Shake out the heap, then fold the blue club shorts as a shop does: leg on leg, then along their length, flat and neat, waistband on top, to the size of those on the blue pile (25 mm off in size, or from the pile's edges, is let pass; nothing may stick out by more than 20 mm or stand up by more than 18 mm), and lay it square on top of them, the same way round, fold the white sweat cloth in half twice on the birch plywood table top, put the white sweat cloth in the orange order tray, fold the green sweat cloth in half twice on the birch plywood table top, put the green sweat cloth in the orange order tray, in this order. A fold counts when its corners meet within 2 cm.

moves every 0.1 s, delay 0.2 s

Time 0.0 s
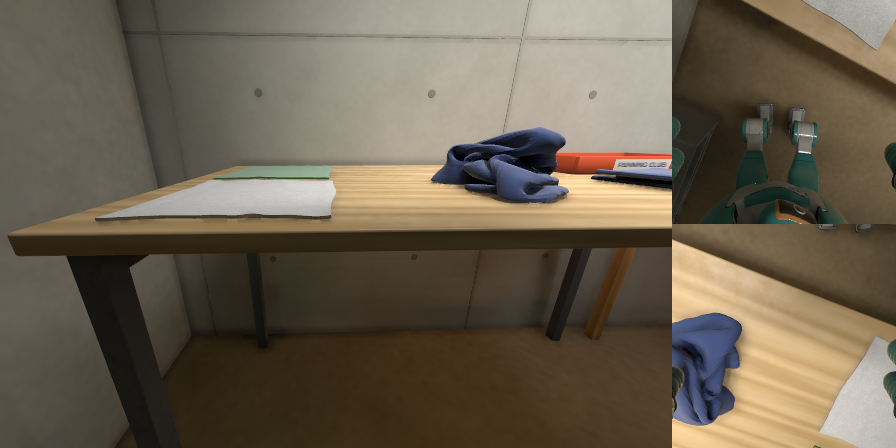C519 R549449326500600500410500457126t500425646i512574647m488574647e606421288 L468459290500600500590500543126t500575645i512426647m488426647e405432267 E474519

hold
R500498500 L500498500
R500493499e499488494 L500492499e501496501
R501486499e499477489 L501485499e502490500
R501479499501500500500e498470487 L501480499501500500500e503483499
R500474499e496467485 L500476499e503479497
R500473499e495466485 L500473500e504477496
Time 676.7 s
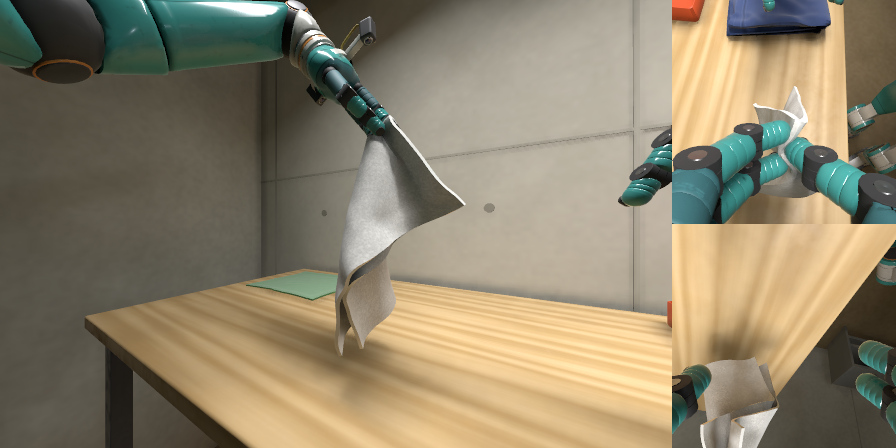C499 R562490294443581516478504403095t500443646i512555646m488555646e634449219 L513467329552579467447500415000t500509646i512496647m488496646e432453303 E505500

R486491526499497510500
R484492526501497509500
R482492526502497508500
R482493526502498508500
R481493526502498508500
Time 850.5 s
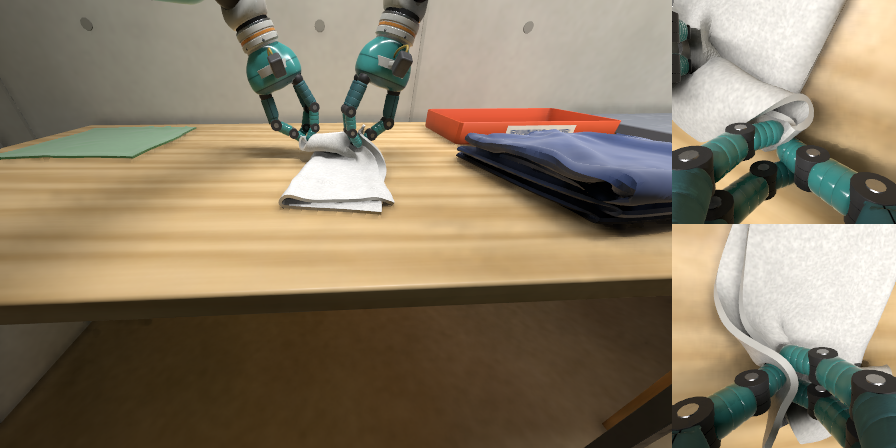C532 R511531367470595494407469480000t500494645i512505647m488505647e566478305 L485532375537593505411537475000t500504645i512492647m488507642e432479305 E500532

R500500485 L500500486 B514500500
R501500485 L500500486 B515500500
R501500485 L500500485 B515500500
R500500485 L500500485 B515500500
R500500485 L500500485 B515500500
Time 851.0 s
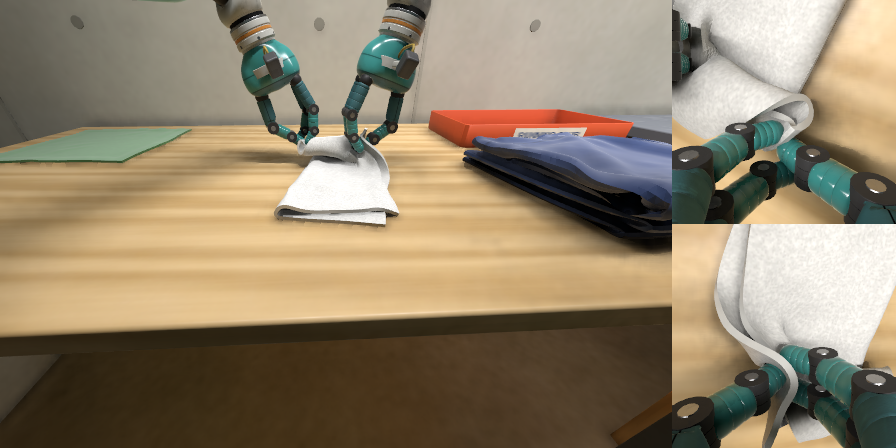C532 R511526360470595494407469480000t500494645i512505647m488505647e574475305 L484527369537593505411537475000t500504645i512492647m488507642e421477303 E500532

R500500487 L499500486 B514500500
R500500488 L500500488 B512500500
R500500489 L500499489 B511500500
R500499491 L500500491 B509500500
R500500494 L499501494 B507500500
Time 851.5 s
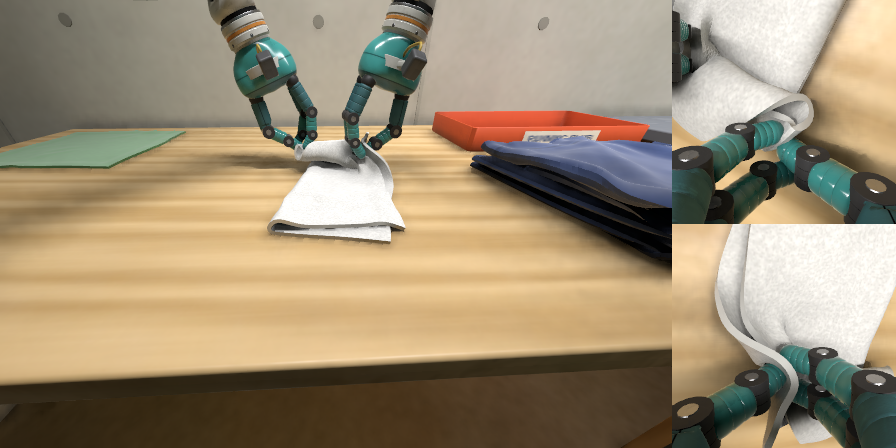C532 R511527350470595494407469480000t500494645i512505647m488505647e580477300 L485527359537593505411537475000t500504645i512492647m488507642e415479298 E500532

R500500496 L500500496 B504500500
L500499497
hold
R501500499
hold
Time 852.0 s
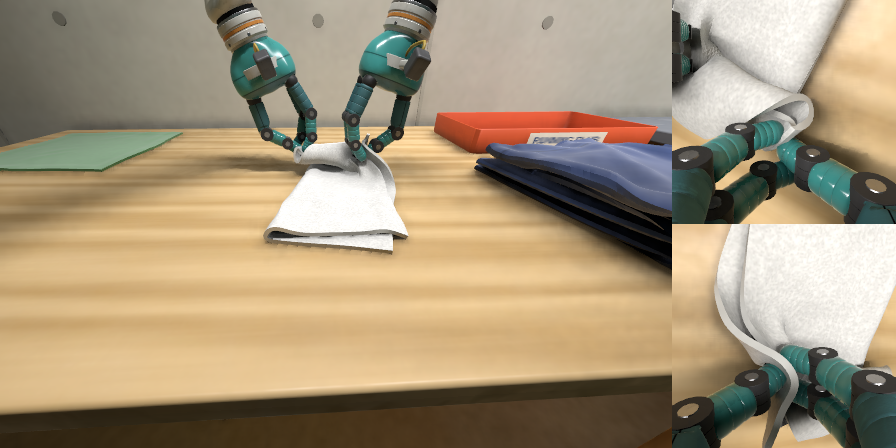C532 R508525349470595494407469481000t500494645i512505647m488505647e578475299 L482525357537593504410537476000t500504645i512492647m488507642e410477299 E500532

hold
hold
L500500500499497500500
R500500501500501501500 L500500500497493500500
R500501501500502501500 L500500501496489501500
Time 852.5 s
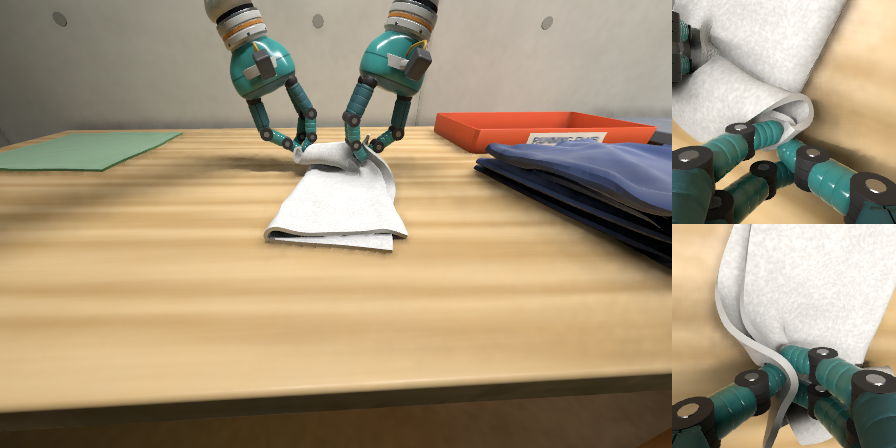C532 R508525349470595494407469481000t500494645i512505647m488505647e578475300 L482525358537593504411537475000t500504645i512492647m488507642e410477300 E500532

R501501501499502501500 L501500502495486501500
R501501501499502502500 L501501502494485501500
R501501501500503502500 L500501502494484501500
R501501501 L500500502494483501500
R500501501500502501500 L500500501493482501500
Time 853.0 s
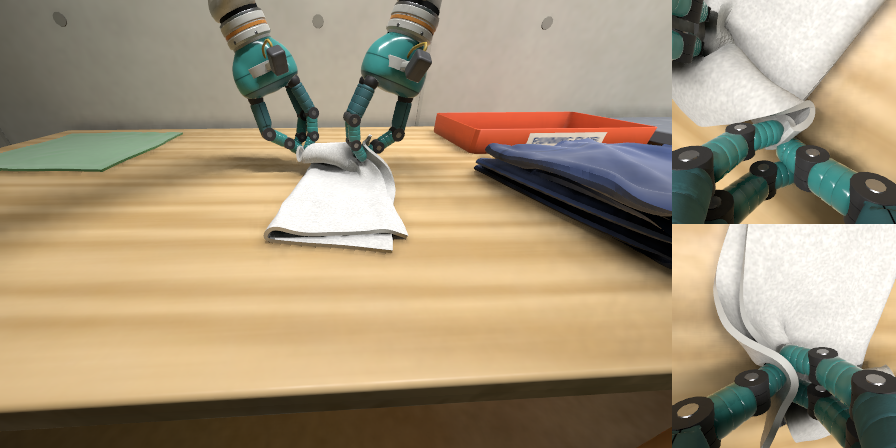C532 R508525349467594494407467484000t500494645i512505647m488505647e580476299 L482525358535594504419533452000t500504645i512492647m488507642e412477300 E500532

R500501501499503502500 L500501501493482501500
R501501501499503502500 L500501502493483501500
R502501501500502502500 L501501502494483501500
R501501501500502502500 L501500502494483502500i500526486
R501501502500503502500 L500500502493483502500
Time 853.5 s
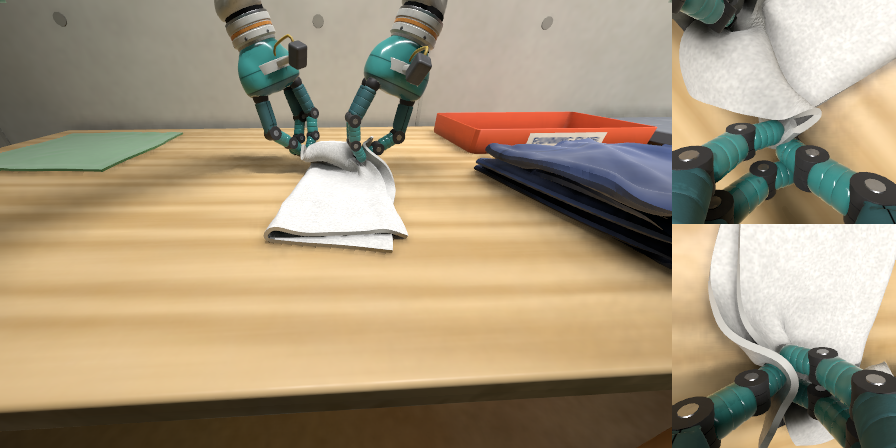C532 R508526350464593495407464488000t500494645i512505647m488505647e581477298 L482525359532595503438523425000t500504645i512492647m488507642e415477301 E500532

R501501502500503501500 L500501502493483501500
R501501501500503501500 L500501502494483501500
R501501501499502502500 L500501502494483501500e504496502
R501500501499502502500 L500500501494484501500
R501501501500502501500 L500500501495486501500
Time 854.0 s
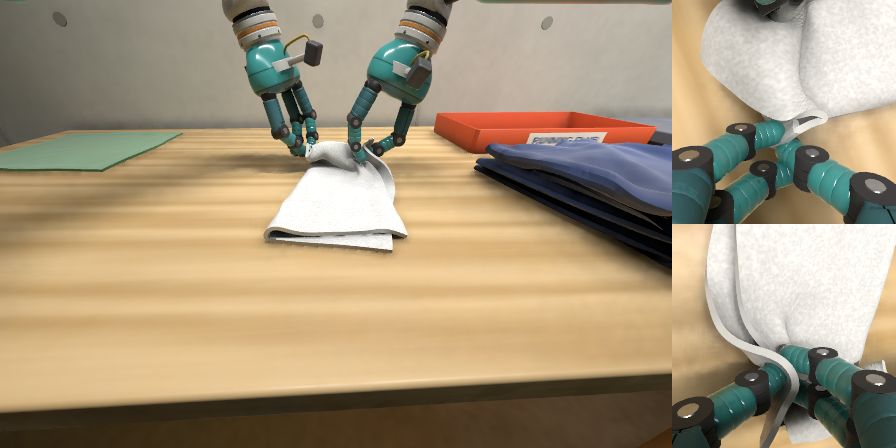C532 R509526351461592497408461493000t500494645i512505647m488505647e582478298 L483526360529596501468510406000t500503645i512493647m488507642e418476302 E500532

L500500501496490501500
R501501501500501500500 L500501501498494501500
L500500501499497500500
R500500500 L499500501
hold
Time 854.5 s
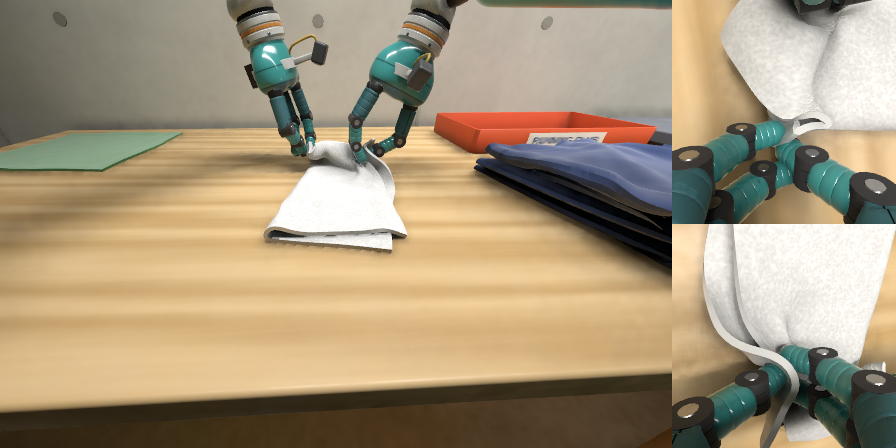C532 R509526351460591497409460494000t500494645i512505647m488505647e582479298 L483526360528596499484504401000t500503645i512493647m488507642e420475303 E500532

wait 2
Lt500474482i500524487m500510493
Lt500489492i500510494m500496500
Lt500512499i500491499m500483503
Lt500520501i500482500m500470505
Lt500525502i500482501
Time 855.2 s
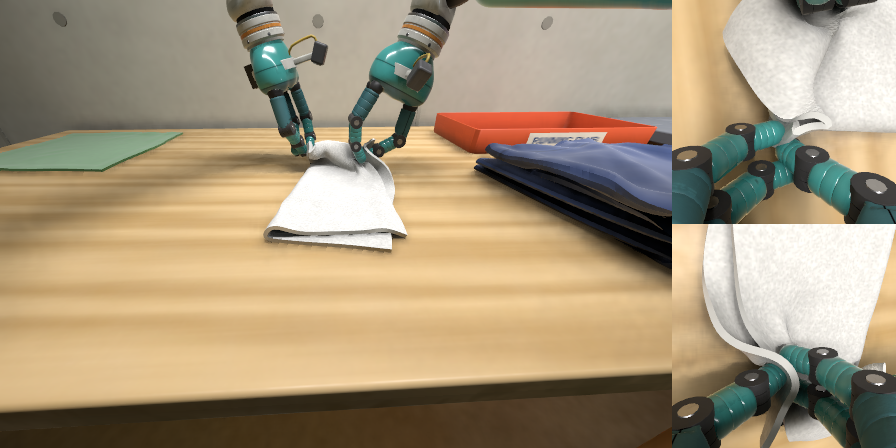C532 R509526351460591497409460494000t500494645i512505647m488505647e582479298 L483526360528596499485504401000t500505643i512490646m488505641e420475303 E500532

Lt500519502m500477504
Lt500507501i500495500m500490501
Lt500501500i500499500
Lt500499500i500501500
hold
